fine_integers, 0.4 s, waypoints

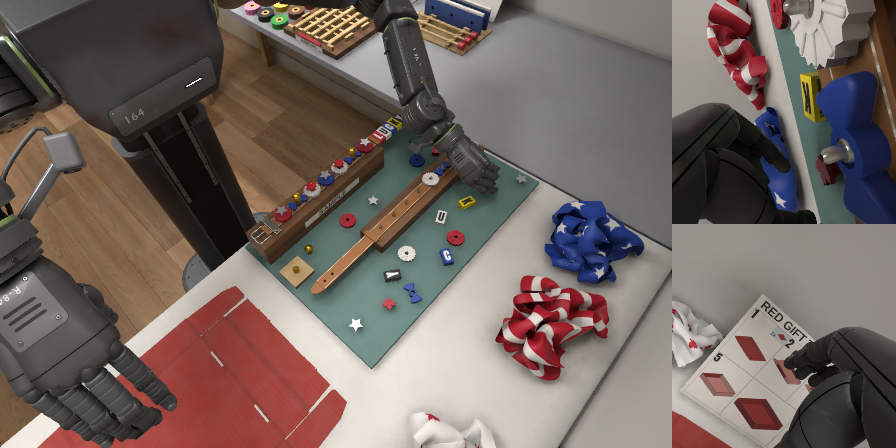R 571 -220 401, 0 0 -100, 100 0 0, 81, tips 13 -10 103, 18 89 104, 3 89 105, -11 90 102, -24 88 86. L 546 421 46, 48 63 -62, -80 61 1, 20, tips 12 -17 104, 12 -62 105, 5 -37 62, -8 -34 55, -18 -33 50. Base. Camera 772 -135 723, -46 31 -83, 67 74 -9
57144,-22010,40061,-22214,-22206,51,8060,1254,-1029,10331,1775,8900,10427,331,8950,10526,-1055,8992,10217,-2367,8785,8576,54612,42133,4553,-10096,20463,4994,2034,1237,-1655,10425,1242,-6220,10522,538,-3678,6201,-798,-3444,5478,-1793,-3266,5003,0,0,0

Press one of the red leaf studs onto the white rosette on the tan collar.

57137,-21984,40073,-22214,-22205,51,8060,1253,-1026,10332,1776,8898,10428,330,8947,10526,-1056,8989,10218,-2367,8783,8577,55073,42670,6407,-12272,24924,2546,2054,1249,-1656,10423,1248,-6208,10500,536,-3688,6152,-801,-3392,5504,-1791,-3275,4943,-9,4,1
